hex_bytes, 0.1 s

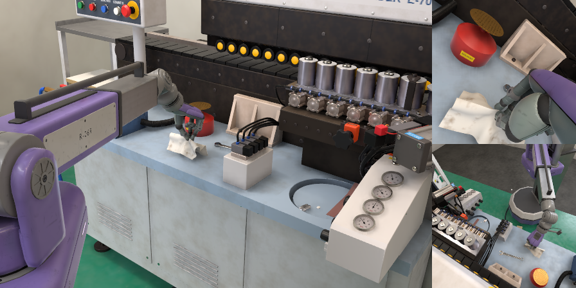R -76 579 1329, 2 100 2, 78 -3 62, 0, tips 16 45 119, 23 58 122, 6 54 121, -8 29 64, -17 31 56. Camera 669, 1 41 91, 100 -2 0

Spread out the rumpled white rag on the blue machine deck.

8067897C5800800800FFF800800800800800800800800800800800800800800800
